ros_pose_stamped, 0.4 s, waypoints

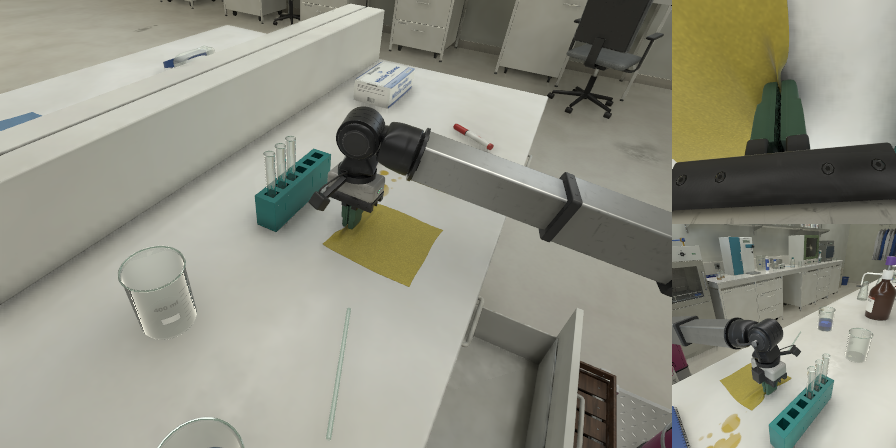R 840 195 15, 0 0 -100, 100 -3 0, 2. Camera 596 763 512, 34 -69 -64, -88 -48 5
pose: {position: {x: 0.8396, y: 0.1950, z: 0.0153}, orientation: {x: 0.718, y: 0.696, z: 0.002, w: 0.001}}
gripper: {position: 0.0019}

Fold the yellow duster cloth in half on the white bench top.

pose: {position: {x: 0.8209, y: 0.1952, z: 0.0403}, orientation: {x: 0.714, y: 0.692, z: 0.074, w: 0.076}}
gripper: {position: 0.0001}
